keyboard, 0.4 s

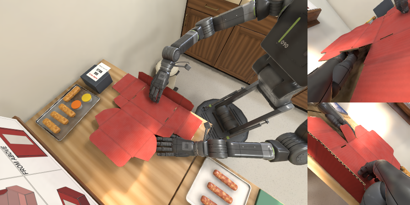R 31 669 412, -11 97 -20, -42 -23 -88, 82, tips 15 -1 124, 21 95 125, 4 97 126, -12 96 121, -27 93 108. L 76 719 145, -41 91 6, 90 41 -11, 29, tips 56 -104 74, 27 -144 96, 4 -153 102, -18 -145 98, -40 -123 85. Base. Camera 1539, -1 88 48, 100 1 0

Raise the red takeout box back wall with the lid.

R> a8 r14 w2 e8 x21 thumb 0 6 0 index 0 -6 0 middle 1 -5 0 ring 0 -7 0 little 0 -4 1 L> thumb -1 -1 1 index -1 1 2
